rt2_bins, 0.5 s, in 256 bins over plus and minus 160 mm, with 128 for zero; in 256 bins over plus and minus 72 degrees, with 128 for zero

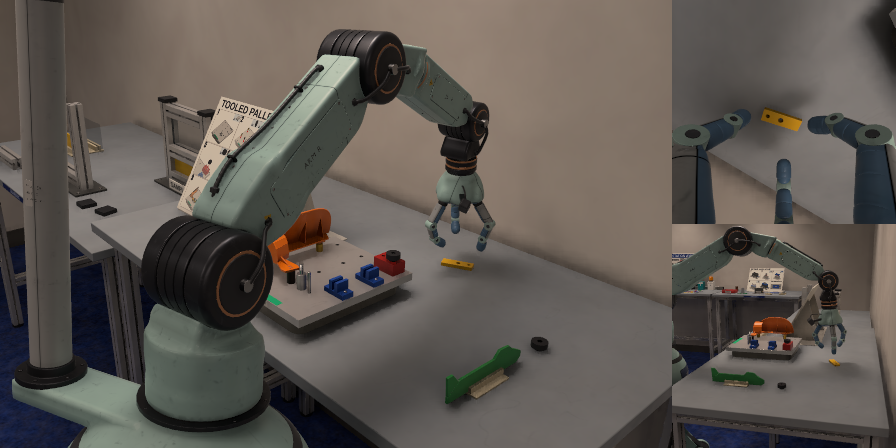R 611 -141 68, 8 -1 -100, 15 99 0, 68, tips 0 -50 147, 33 19 140, -33 19 140. Base. Camera -623 -450 612, 84 39 -38, 43 -90 1

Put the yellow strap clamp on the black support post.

0 137 114 107 129 136 143 175 128 143 118 126 128 127 130 128 127 128 128 128
